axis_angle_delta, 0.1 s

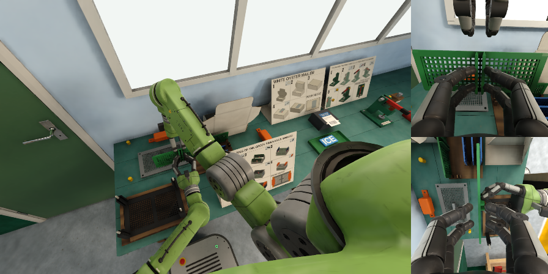R 510 -50 1096, -6 0 -100, -100 1 6, 22, tips 18 -19 147, 18 19 146, -18 19 147, -18 -19 147. L 488 -51 1007, 100 -1 -5, -1 -100 0, 12, tips 19 14 146, 18 -13 146, -18 -13 146, -18 14 146. Base. Head -20 53. Camera 102 -25 1674, 56 -20 -80, -34 -94 0

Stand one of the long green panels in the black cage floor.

right position: -0.1 0.0 -1.4; rotation: -0.42 0.91 -0.01 0.6; gripper: 2.2; thumb: 0.0 0.0 0.0; index: 0.0 0.0 0.0; middle: 0.0 -0.1 0.0; ring: 0.0 0.0 0.0
left position: 0.0 0.0 0.0; gripper: 0.0; thumb: 0.0 -1.9 -0.9; index: 0.0 2.6 -1.4; middle: 0.0 2.5 -1.3; ring: 0.0 -2.5 -1.3
base: 0.0 0.0 0.0
